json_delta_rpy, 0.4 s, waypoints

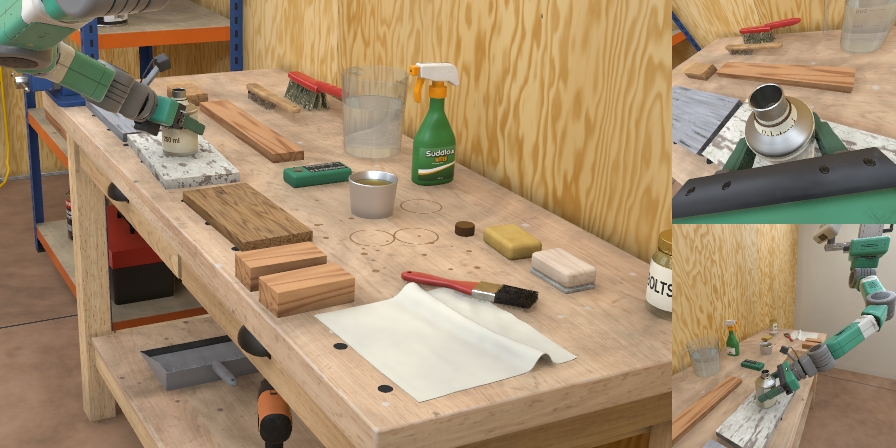R 307 669 72, 75 43 -50, 50 -87 0, 66. Camera -343 -1272 647, 42 83 -36, 90 -44 3

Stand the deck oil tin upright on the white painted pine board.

{"arm": {"position": {"x": 0.3, "y": -0.1, "z": 0.0}, "rotation": {"roll": 0.0, "pitch": -0.1, "yaw": 0.0}, "grip": 0.92}}
